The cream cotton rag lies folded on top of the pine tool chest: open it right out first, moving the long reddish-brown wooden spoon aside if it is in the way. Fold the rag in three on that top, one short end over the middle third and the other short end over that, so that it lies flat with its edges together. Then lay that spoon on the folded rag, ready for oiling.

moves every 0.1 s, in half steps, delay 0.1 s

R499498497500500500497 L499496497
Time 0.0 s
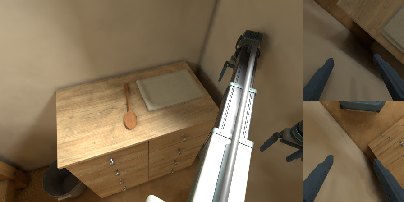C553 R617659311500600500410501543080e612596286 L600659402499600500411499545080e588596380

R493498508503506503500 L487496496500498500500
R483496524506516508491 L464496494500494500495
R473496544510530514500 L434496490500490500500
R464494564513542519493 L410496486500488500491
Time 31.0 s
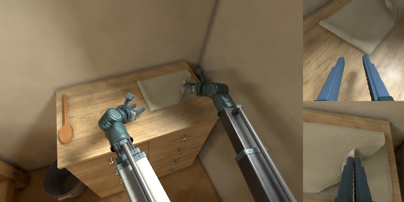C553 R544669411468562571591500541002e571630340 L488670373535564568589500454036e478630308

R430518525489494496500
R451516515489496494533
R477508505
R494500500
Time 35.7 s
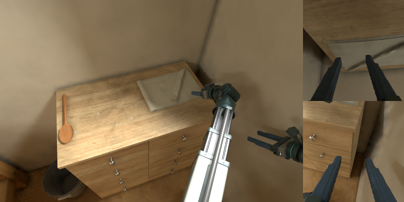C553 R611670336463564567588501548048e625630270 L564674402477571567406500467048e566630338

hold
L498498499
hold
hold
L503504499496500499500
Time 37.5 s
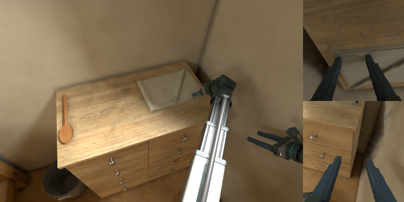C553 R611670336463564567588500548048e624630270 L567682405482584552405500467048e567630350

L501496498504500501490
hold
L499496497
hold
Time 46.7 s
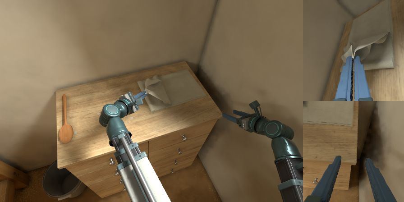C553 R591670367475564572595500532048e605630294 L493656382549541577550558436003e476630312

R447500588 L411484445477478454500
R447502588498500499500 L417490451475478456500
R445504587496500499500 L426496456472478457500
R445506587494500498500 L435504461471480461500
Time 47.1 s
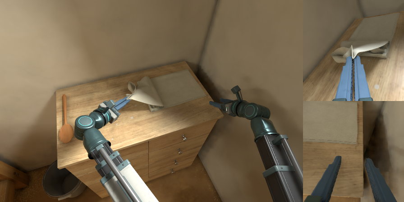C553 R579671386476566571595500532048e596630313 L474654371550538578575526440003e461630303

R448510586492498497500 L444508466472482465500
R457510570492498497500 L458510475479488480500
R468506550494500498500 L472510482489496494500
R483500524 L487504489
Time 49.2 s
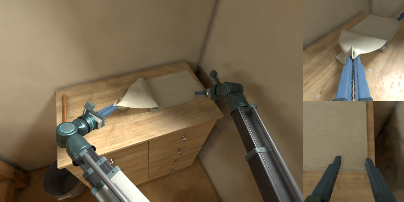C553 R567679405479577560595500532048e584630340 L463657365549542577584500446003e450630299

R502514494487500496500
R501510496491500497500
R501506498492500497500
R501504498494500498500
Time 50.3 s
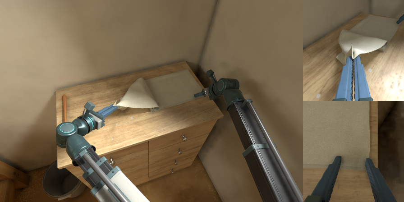C553 R567682404482584552595500532048e582630346 L463657365549542577584500446003e450630299

hold
R501496498500498500497
R501496498500498500490
R503498499500500500500
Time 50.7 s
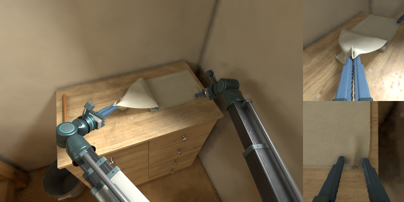C553 R567682404482584552594500533036e582630346 L463657365549542577584500446003e450630299

R503498499500500500509
R503498499500500500490
R503498499500500500490
R503496499500500500493
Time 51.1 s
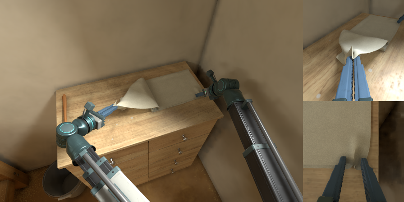C553 R567682404482584552594500533033e582630346 L463657365549542577584500446003e450630299

R503496499500500500490
hold
hold
hold
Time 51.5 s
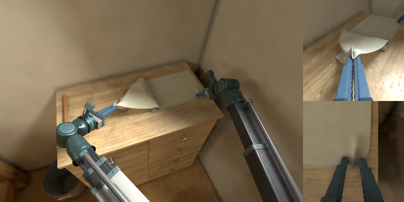C553 R567682404482583552594500533027e582630346 L463657365549542577584500446003e450630299

hold
R501496498500500500490
hold
R501496498500500500490
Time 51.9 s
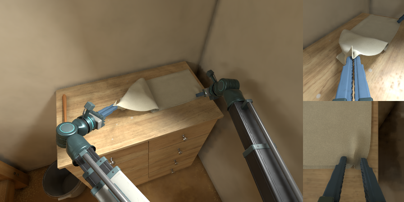C553 R567682404482583552594500533028e582630346 L463657365549542577584500446003e450630299

hold
R501494498502500501491
R501496498502500501491
R503496499500500500491
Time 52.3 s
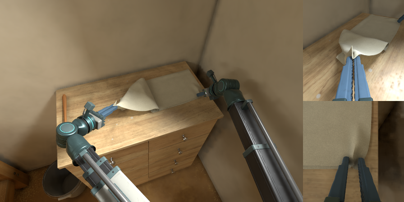C553 R567682404482583553594500533018e582630346 L463657365549542577584500446003e450630299

hold
hold
R501496498500500500495
hold
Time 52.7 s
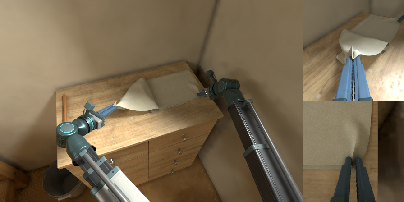C553 R567682404482583553594500533004e582630346 L463657365549542577584500446003e450630299

hold
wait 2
R501496498500500500490
hold
hold
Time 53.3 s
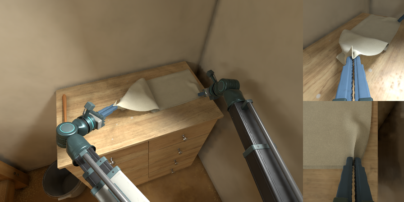C553 R567682404482583553594500533004e582630346 L463657365549542577584500446003e450630298

R494488500506500502500
R487480502513500504500
R476468502521500507500
R472458503525500508500
R476460502523500508500
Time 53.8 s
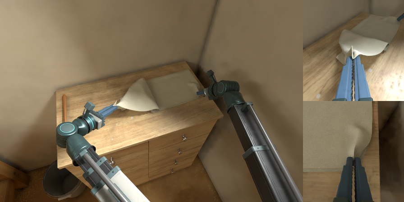C553 R564679405479578559594500533004e581630342 L463657365549542577584500446003e450630298

R482468502517500506500
R489480501509500505500
R496490499
R503494499502500501500
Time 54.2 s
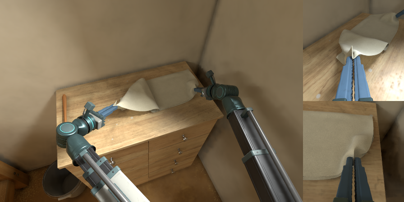C553 R560673405476569568594500533004e579630337 L463657365549542577584500446003e450630298

hold
hold
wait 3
R515508494494500498500
R530518491487500496500
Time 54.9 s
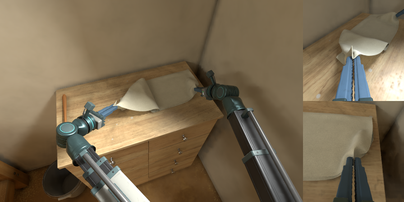C553 R560673406476568569594500533004e579630337 L463657365549542577584500446003e450630298

R537530491479500493500
R532536492473500491500
R518532496475500492500
R508522496481500494514
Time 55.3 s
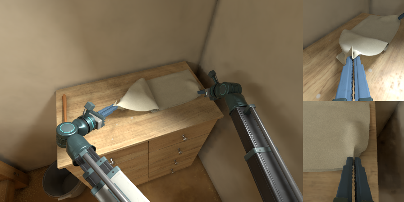C553 R567679404479578559594500533004e583630342 L463657365549542577584500446003e450630298

R501510496489500496512
hold
hold
hold
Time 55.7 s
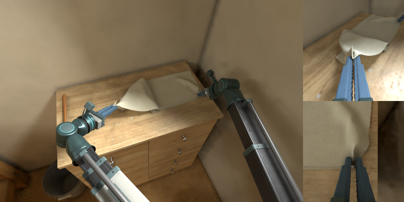C553 R568682404482584552594500533015e582630346 L463656365549542576584500446003e450630299

hold
R501498498500500500516
hold
hold
hold
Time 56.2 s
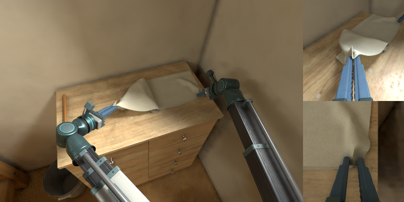C553 R567682404482584552594500533022e582630346 L463656365549542576584500446003e450630299

R500498500500500500517
hold
hold
R499498497
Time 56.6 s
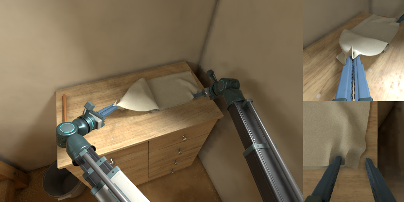C553 R568682404482584552595500533048e582630346 L463656365549542576584500446003e450630299

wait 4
R498496499502500501500
R498486499509500503500
R501474498519500506500
R503464497523500508500
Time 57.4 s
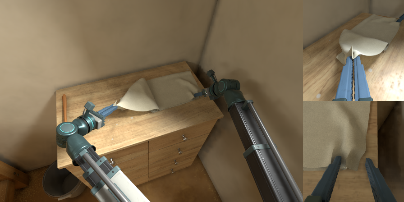C553 R567681404481581555595500533048e582630345 L463657365549542576584500446003e450630299

R501464496523500508500
R501476498515500505500
hold
hold
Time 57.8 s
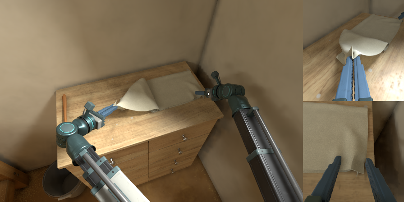C553 R567676404477573564594500533048e584630338 L463657365549542576584500446003e450630299

hold
R503502492496500499500
R505510485492500497500
R508518482487500496500
R513524481483500494500
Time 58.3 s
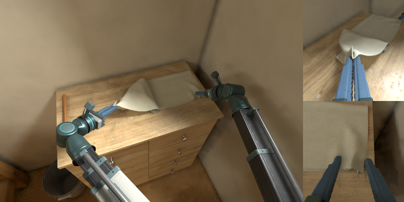C553 R568677403478575563594500533048e584630338 L463657365549542576584500446003e450630299

R516524489481500494500
R522520499483500494500
R530512506489500496500
R537504508
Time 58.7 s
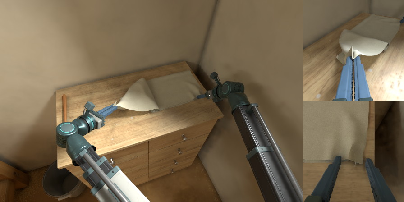C553 R571682401481583553595500533048e585630342 L463657365549542576584500446003e450630299

R539498509500500500500
R537494510502500501500
R527488509508500503500
R515480505515500505500
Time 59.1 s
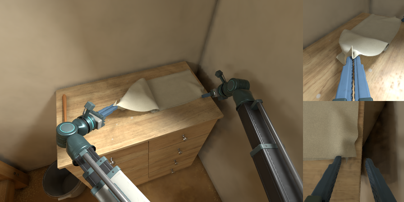C553 R578683404482584551595500533048e591630346 L463657365549542576584500446003e450630299

R502472501519500506500
R492470499519500506500
R477474499515500505500
R467482497512500502500
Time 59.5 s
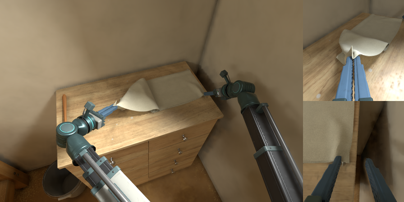C553 R579678405479577560594501533048e594630341 L463657365549542576584500446003e450630299

R461488495
R461494495
R470496496
R478496497
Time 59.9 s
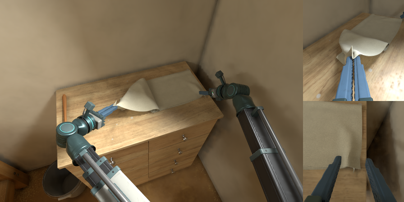C553 R572676404478574564594500533048e588630338 L463657365549542576584500446003e450630299

R491496497
hold
hold
R501498498
R501498498499500502507
